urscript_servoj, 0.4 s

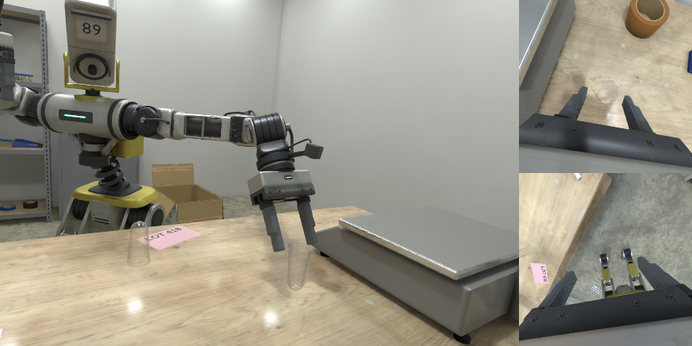R joints 115 0 -72 67 -72 115 -105, 401 44 280, 0 0 -100, 0 -100 0, 110. L joints 10 92 -6 71 74 -66 31, 406 717 84, 36 40 -85, 75 -67 0, 64. Torso joints 355. Camera 935 765 298, -96 -22 -19, -24 97 9
servoj([2.0153, -0.0075, -1.2623, 1.1631, -1.2494, 2.0021, -1.8297]) # right
rq_move(0) # right
servoj([0.1699, 1.5999, -0.1005, 1.2321, 1.2933, -1.1559, 0.5496]) # left
rq_move(107) # left
set_torso([0.355])

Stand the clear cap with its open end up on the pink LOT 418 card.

servoj([2.0154, -0.0086, -1.2628, 1.1612, -1.2494, 2.0027, -1.8302]) # right
servoj([0.4031, 1.4046, -0.1263, 1.1479, 1.0677, -1.2469, 0.4617]) # left
rq_move(108) # left
